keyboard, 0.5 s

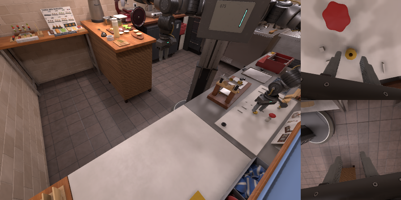R 90 398 799, 0 100 0, -72 0 -69, 42. L 762 675 577, 0 100 0, -99 0 -11, 44. Base. Camera 1580, 0 71 70, 100 0 0

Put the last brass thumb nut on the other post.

L> f21
